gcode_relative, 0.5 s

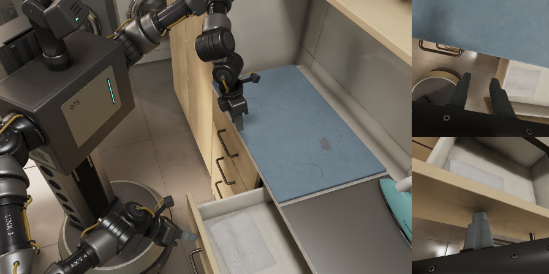R 524 -125 787, 67 41 -62, 75 -39 54, 0. L 516 204 974, 18 6 -98, 70 -71 9, 33. Camera 764 -510 1715, -31 61 -73, 89 45 0

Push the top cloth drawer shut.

T1 G91 G1 X46.5 Y46.4 Z-0.5
T2 G91 G1 X-0.1 Y0.2 Z0.1
